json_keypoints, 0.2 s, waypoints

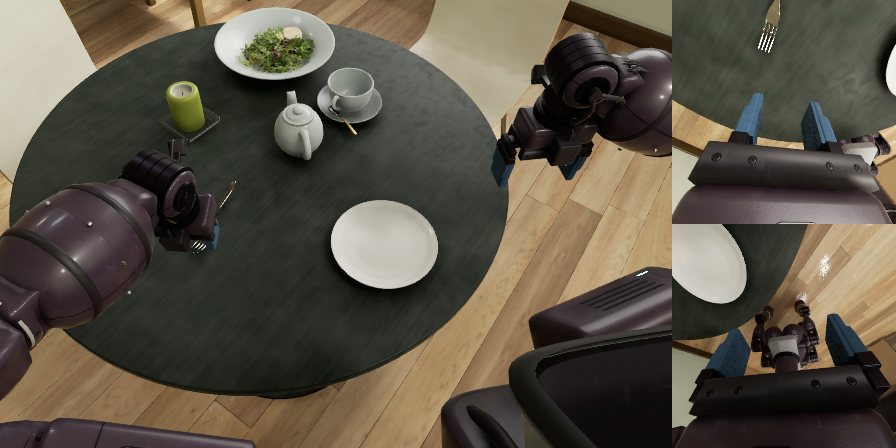R 637 -95 257, 0 0 -100, 0 -100 0, 94. L 659 415 158, 24 -6 -97, -24 -97 0, 49. Camera 167 293 820, 59 -12 -80, -16 -99 3
{"right": {"points": [637.3, -94.7, 376.7, 637.0, -37.7, 256.8, 637.0, -151.7, 256.7]}, "left": {"points": [630.0, 423.0, 274.6, 650.5, 382.0, 158.4, 666.9, 449.0, 158.2]}}

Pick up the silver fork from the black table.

{"right": {"points": [637.8, -94.1, 376.6, 637.7, -37.0, 256.6, 637.7, -151.0, 256.5]}, "left": {"points": [678.8, 425.5, 254.0, 701.9, 387.4, 138.3, 717.4, 447.4, 138.3]}}
